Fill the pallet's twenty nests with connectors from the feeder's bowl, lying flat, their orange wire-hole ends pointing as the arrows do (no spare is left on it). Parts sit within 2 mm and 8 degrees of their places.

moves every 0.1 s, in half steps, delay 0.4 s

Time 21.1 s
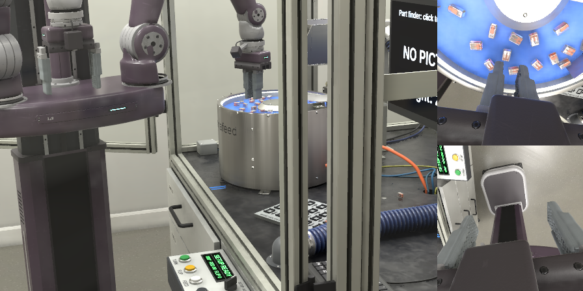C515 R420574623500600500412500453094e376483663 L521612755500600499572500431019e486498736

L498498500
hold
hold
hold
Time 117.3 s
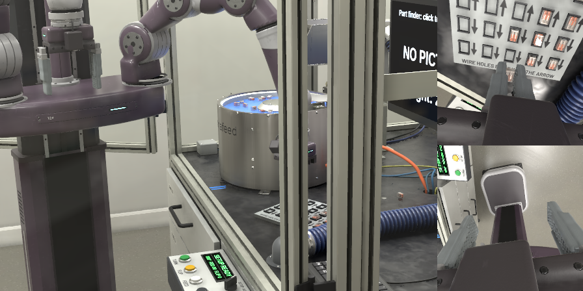C515 R420574622500600500412500453094e376483663 L540657671499600501568501427012e513537684

hold
hold
hold
hold
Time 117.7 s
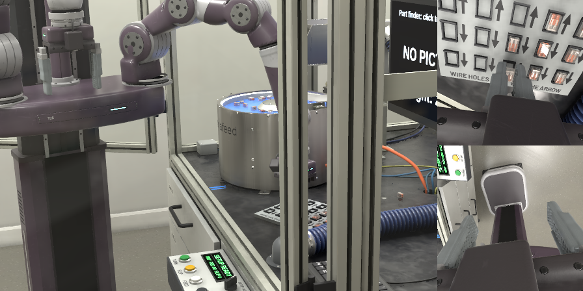C515 R420574622500600500412500453094e376483663 L540664671500600500568500427012e515543683

L498498501
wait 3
L498500501500502500500
L498504501
L498506501
L498506501
L498504501
L496504501
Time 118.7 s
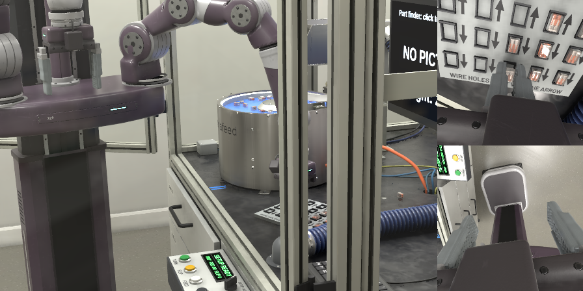C515 R420574622500600500412500453094e376483663 L540665671500600500567500426012e515544684

hold
hold
hold
L498498501500502500514
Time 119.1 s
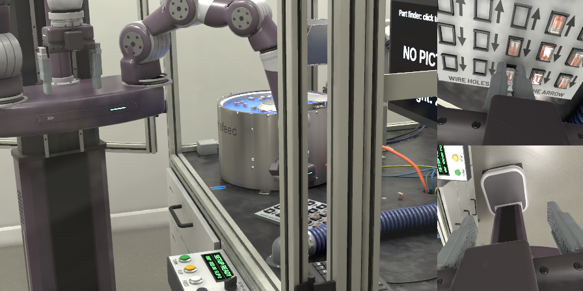C515 R420574622500600500412500453094e376483663 L540666671500600500567500426012e515545683

L498498501500502500507
hold
hold
hold
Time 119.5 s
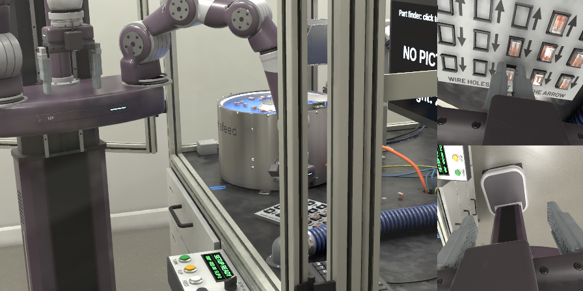C515 R420574622500600500412500453094e376483663 L540667671500600500567500426014e515545683

hold
hold
hold
L498486500
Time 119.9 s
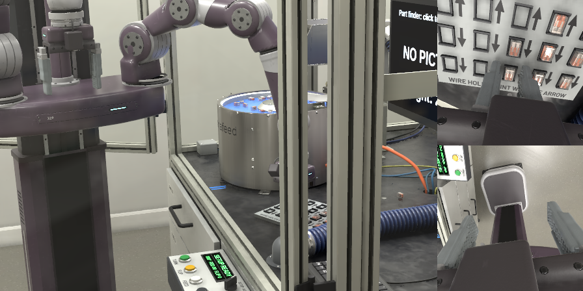C515 R420574622500600500412500453094e376483663 L540667671500600500567500426020e515545683

L498474501
L498458501
L497442503
L497426505500498500500
L496414509500494500500
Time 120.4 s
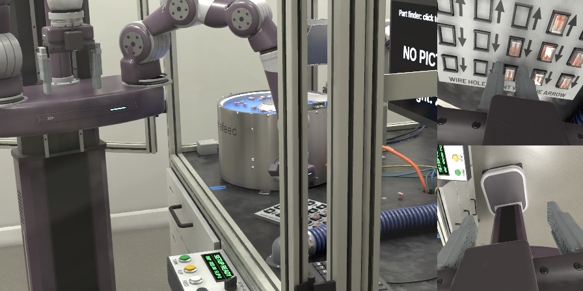C515 R420574622500600500412500453094e376483663 L540665671500600500567501426019e515543684

L494406517500492500500
L491402527500488502500
L491404537500484502500
L489410545502482500500
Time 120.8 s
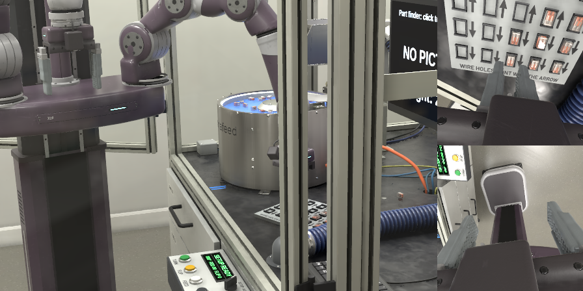C515 R420574622500600500412500453094e376483663 L540649672500600500568500427019e511530686

L487416554502480500500
L485424564501478502500
L482434574501478502500
L480442584501478502500
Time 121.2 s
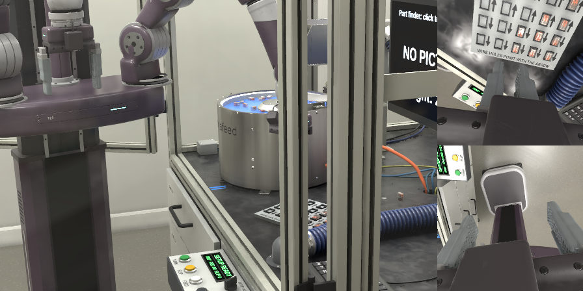C515 R420574622500600500412500453094e376483663 L538632678500600499574499433019e503513694

L478452589502478500500
L478460593502478500500
L477468597502478500500
L478476600501478502500
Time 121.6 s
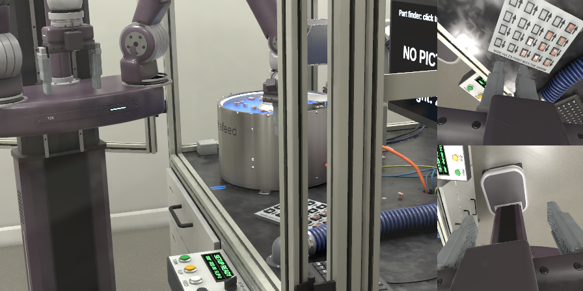C515 R420574622500600500412500453094e376483663 L535616692500600499584499446019e495501705

L478484600501478502500
L476488599502478500500
L474490601502478500500
L474490601502478500500
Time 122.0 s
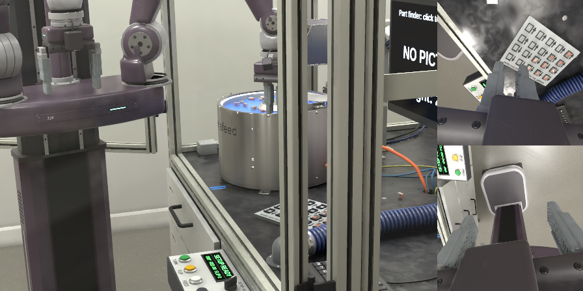C515 R420574622500600500412500453094e376483663 L531609712501600499592499460019e488496716

L473490603504478501500
L475490603504478501500
L476490601502478500500
L476492599502478500500
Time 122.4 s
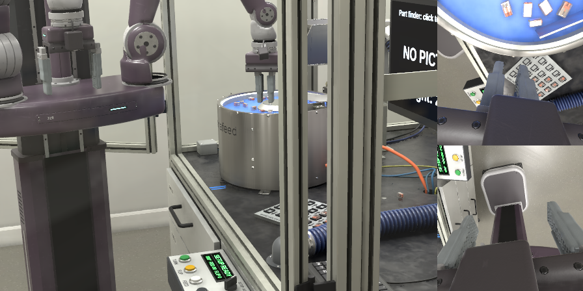C515 R420574623500600500412500453094e376483663 L526606736500600498597499477019e484494726

L478494600504480501500
L480494598504482501500
L478496600501484502500
L476498599501488502500
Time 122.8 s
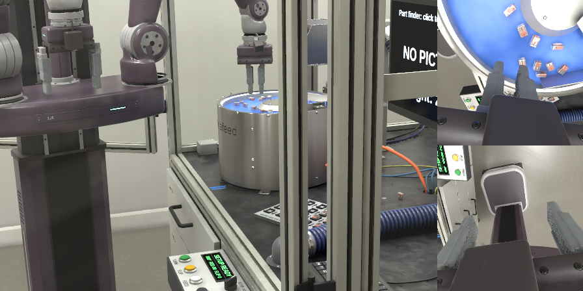C515 R420574623500600500412500453094e376483663 L521604755501600499600499491019e481494735

L477512595502492500500
L480528584
L487542554
L492550523
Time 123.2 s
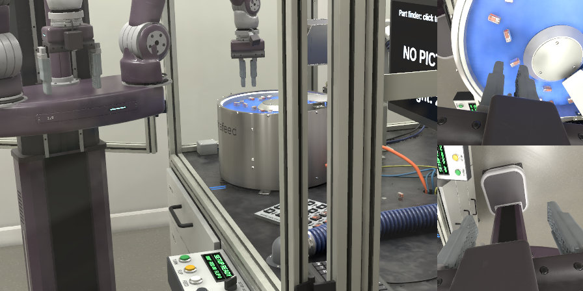C515 R420574623500600500412500453094e376483663 L517603776500600499600500504019e481497746

L495542505
L496528501
L498514500
hold
